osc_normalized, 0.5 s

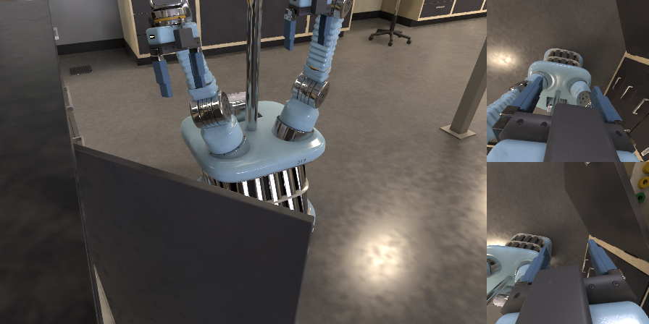R 388 -385 898, 27 4 -96, 33 -94 5, 77. L 312 -26 928, 0 0 -100, 0 -100 0, 94. Camera 1078 -582 1203, -73 36 -58, 44 90 1

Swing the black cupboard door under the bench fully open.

[0.557, -0.289, -0.108, -0.018, -0.273, 0.315, -0.51, 0.000, 0.000, 0.000, 0.000, 0.000, 0.000, -1.00]
